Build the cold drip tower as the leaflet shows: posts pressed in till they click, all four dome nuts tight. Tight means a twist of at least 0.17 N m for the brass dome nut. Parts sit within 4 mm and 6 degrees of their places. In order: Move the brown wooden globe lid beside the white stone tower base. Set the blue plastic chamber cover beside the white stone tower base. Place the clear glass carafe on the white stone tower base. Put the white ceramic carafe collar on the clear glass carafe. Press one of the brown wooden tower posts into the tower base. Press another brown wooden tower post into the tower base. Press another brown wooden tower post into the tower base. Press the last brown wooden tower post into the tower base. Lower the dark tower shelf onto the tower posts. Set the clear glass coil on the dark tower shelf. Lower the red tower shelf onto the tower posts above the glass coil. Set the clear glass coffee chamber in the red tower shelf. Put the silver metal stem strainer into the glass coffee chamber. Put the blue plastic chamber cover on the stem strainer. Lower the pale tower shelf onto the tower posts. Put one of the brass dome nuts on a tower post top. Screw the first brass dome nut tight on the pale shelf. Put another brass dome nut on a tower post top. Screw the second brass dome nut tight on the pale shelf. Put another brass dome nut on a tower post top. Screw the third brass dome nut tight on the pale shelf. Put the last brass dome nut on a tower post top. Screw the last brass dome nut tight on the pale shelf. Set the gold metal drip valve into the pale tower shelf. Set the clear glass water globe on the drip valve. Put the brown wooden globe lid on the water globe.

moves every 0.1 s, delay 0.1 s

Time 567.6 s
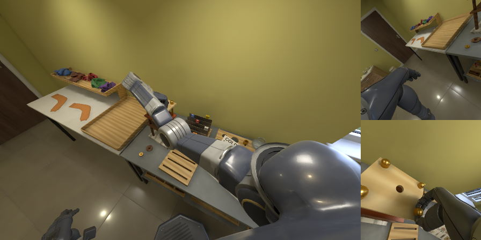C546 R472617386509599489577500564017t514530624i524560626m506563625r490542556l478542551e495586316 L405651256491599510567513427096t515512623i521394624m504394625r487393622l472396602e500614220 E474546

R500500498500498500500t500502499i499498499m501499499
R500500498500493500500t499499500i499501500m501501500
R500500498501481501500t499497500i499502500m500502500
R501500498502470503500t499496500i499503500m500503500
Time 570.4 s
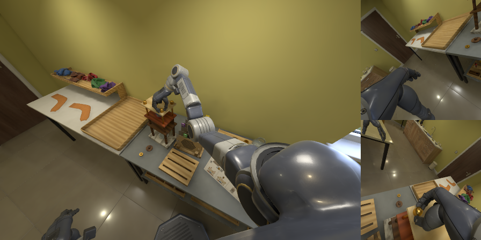C546 R472618386500600500400500500019t514529624i524563625m506562625r490540566l479539560e521598324 L405651256491599510567513427096t515512623i521394624m504394625r487393622l472396602e500614220 E474546

R500499497500547500500t504527489i498487495m499489494
R499499498499549500500t505525490m500490495r500500497l501500497e491527474
R499499498500549500500t505527490i498485495m500488496r500500497l501501497
R499498497500549499500
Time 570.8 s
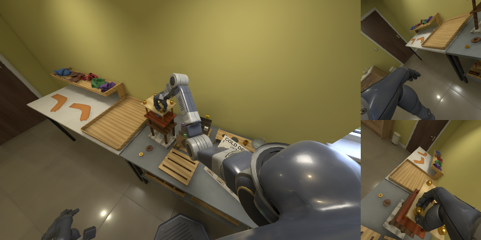C546 R472618386499600500426500567015t513532624i524562625m506561624r490540562l479539556e518611313 L405651256491599510567513427096t515512623i521394624m504394625r487393622l472396602e500614220 E474546

R498499498500550499500t506526490r500500497l500500498
R498499498500550499500t506523491i497487495m499490495l500500498
R498499498500549499500t506520493i498490496m499492496r500501497l500500498
R498499498500549499500t505517494i498491497m499493497l500501498
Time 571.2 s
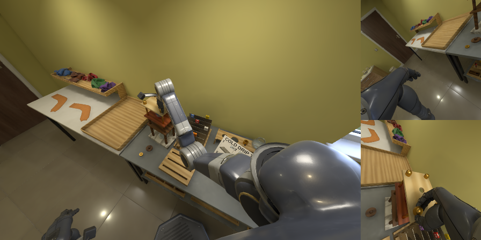C546 R472618386499600500492500600015t514531624i524562625m506560624r490540559l479540553e511612308 L405651257491599510567513427096t515512623i521394624m504394625r487393622l472396602e500614221 E474546

R498499499500549499500t504516495m500495498r500501498
R498499499500549499500r500501498l500501499
R498499499500549499500t504517495i498490497m500494498l500501499
R498499499500545499500t505518494r499501499
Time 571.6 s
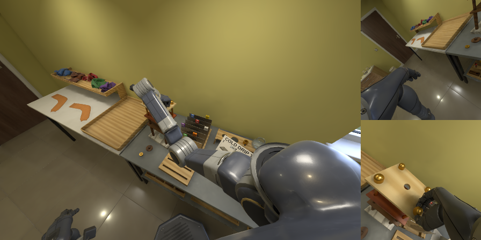C546 R472618386499600500563501578016t514531624i524562625m506560624r490542556l478541551e501601310 L405651257491599510567513427096t515512623i521394624m504394625r487393622l472396602e500614221 E474546

R498499499500540499500t505519494m500493497r499502499
R499499500500535499500
R499499500500521500500t505520494i498489497
R500499500500507500500
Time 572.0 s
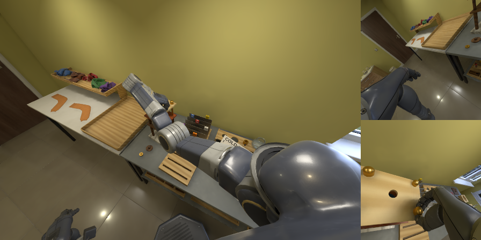C546 R472618386500600501592500539016t514531624i523563625m506561625r490543556l478541551e494586315 L405651257491599510567513427096t515512623i521394624m504394625r487393622l472396602e500614221 E474546

R500499500
R500499500499500500500t506518494
hold
Rt505516495i499489497m500494498
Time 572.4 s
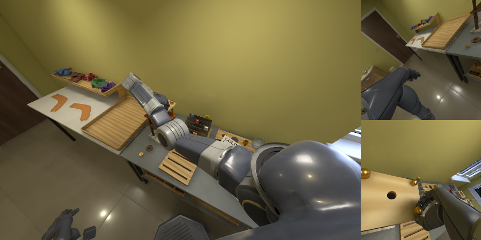C546 R472618386500600500593500538016t514531624i523563626m506561625r490543556l478541551e494585315 L405651257491599510567513427096t515512623i521394624m504394625r487393622l472396602e500614221 E474546

R500500499500500500500i499490497
hold
hold
hold
R500499500499498500500t504514496i498491497
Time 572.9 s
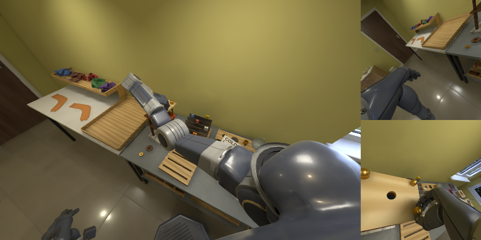C546 R472618386500600501593500537016t514531624i524563626m506561625r490543556l478541551e494585315 L405651257491599510567513427096t515512623i521394624m504394625r487393622l472396602e500614221 E474546

R500499501499493500500t502506498i499496499m500498499
R500499501499480500500t500499500i500501500m500501500
R500499500500468500500t500499500i500502500m500502500
R500499500500460500500t500498500i500503500m500503500
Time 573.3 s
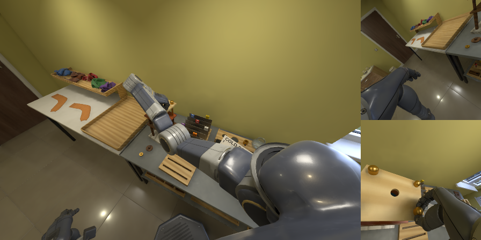C546 R472618386500600500579500561020t515529624i524565626m506563625r490543556l478541551e497595312 L405651257492599510567513427096t515512623i521394624m504394625r487393622l472396602e500614221 E474546

R501499499500454500500t500497500i500503500m500503500
R501499499500451500500t500494500i500505500m500506500r500499502l500499502
R502499498500450500500r500498506l501498505
R502499499500450500500t500497500r500499504l500499504
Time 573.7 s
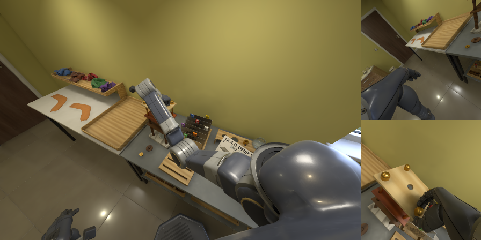C546 R472618386500600500518500598030t514524624i524570626m506569625r490542558l478540553e508610308 L405651257492599510567513427096t515512623i521394624m504394625r487393622l472396602e500614221 E474546

R501499500500450500500r501497504
R501499500500450500500r501498504l500500502
R501500499500450501500t501500500
R500499499500450501500r500500502
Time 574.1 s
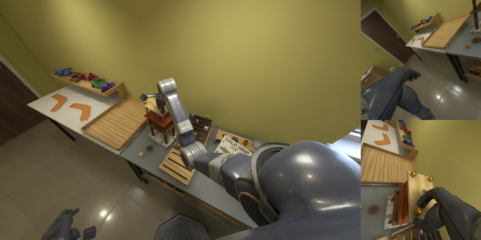C546 R472618386500600500444500583032t515523624i524570626m506570625r491539564l478540557e516612310 L405651257491599510567513427096t515512623i521394624m504394625r487393622l472396602e500614221 E474546

R500499499500450500500r499500502l500500502
R500499500499450500500r499501501
R500499499499450501500r500501501
R500499499499452501500l501500501
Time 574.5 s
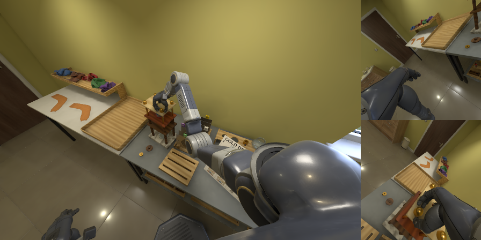C546 R472618386500600500402500521032t515523624i524570626m506570625r490540565l478540558e520603321 L405651257491599510567513427096t515512623i521394624m504394625r487393622l472396602e500614221 E474546

R501499499500456500500
R501498498500461500500
R501498497500476501500l500499501
R500498497500491501500
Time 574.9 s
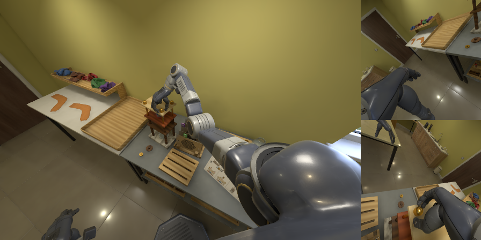C546 R472618386500600500406500467032t515523624i524570626m506570625r490540566l479539559e520587329 L405651256491599510567513427096t515512623i521394624m504394625r487393622l472396602e500614220 E474546

hold
hold
R500500499500502499500t500503500i500495500m500497500
R500500499500503499500t500505500i500494500m500495500
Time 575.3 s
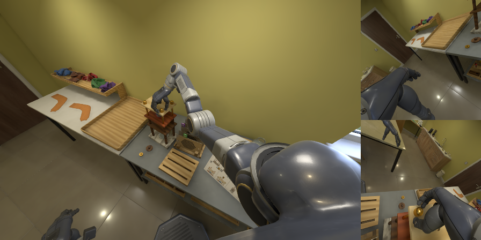C546 R472618386500600500406500466031t515524624i524569626m506569625r490540566l479539560e520587330 L405651256491599510567513427096t515512623i521394624m504394625r487393622l472396602e500614220 E474546

R500499499500504500500i500493499m500495500
R500499498500508500500t500504500i500494499m500495500
R501500498500522500500t500504500i500496500m500495500
R501500498500536500500t500504500i500501500
